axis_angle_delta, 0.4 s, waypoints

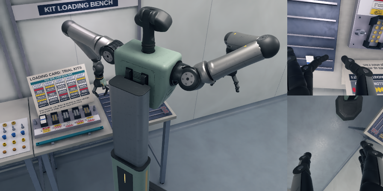R 412 -314 399, 0 0 -100, 0 100 0, 126, tips 0 -75 145, 23 74 147, 0 74 147, -23 74 147. L 220 515 99, 0 0 -100, -83 56 0, 33, tips 0 26 145, 23 -103 129, 0 -25 146, -23 -103 129. Base. Camera -956 -644 1312, 67 44 -60, 56 -83 1

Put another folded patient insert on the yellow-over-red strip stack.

right position: 0.0 0.0 0.0; rotation: -0.06 -1.00 -0.07 0.1
left position: 14.1 1.2 -3.9; rotation: -0.07 0.07 1.00 0.6; thumb: 0.0 0.0 0.0; index: 0.0 0.0 0.0; middle: 0.0 0.1 0.0; ring: 0.0 0.1 0.1
base: 0.0 0.0 0.0
